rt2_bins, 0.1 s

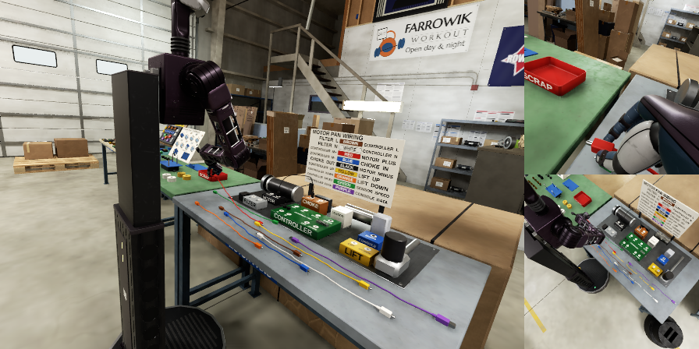R 328 252 110, -6 47 -88, 99 14 0, 3, tips 13 28 104, 13 49 105, 6 38 53, -8 34 48, -18 34 43. Base. Camera -332 -933 463, 64 73 -24, 77 -64 8

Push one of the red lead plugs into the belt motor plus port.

0 132 119 142 116 126 134 255 129 130 127 129 127 127 128 128 128 128 128 128 128 128 128 128 128 128
